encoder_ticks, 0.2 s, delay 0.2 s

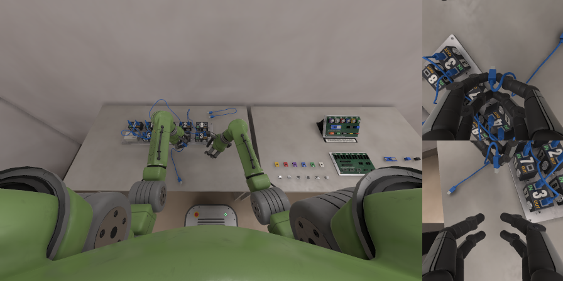R joints -13 -29 73 51 62 -107 61, 442 6 123, 1 48 -88, 97 -21 -11, 27, tips 18 -21 146, 18 22 146, -18 21 147, -18 -22 146. L joints 2 -23 71 49 46 -113 -3, 497 169 110, 9 -16 -98, -77 61 -17, 6, tips 18 10 145, 18 -12 146, -18 -3 147, -18 6 147. Torso joints 809. Base. Head 0 60. Camera 99 1 838, 49 0 -87, 0 -100 0
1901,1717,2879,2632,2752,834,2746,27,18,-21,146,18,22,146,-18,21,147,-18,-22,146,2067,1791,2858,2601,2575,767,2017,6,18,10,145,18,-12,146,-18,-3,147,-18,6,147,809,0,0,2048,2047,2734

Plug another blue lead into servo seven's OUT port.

1901,1717,2879,2631,2752,834,2746,27,18,-21,146,18,22,146,-18,22,147,-18,-21,146,1948,1880,2851,2509,2370,750,2359,0,18,-18,127,18,29,116,-18,42,110,-18,-37,112,809,0,0,2048,2046,2734
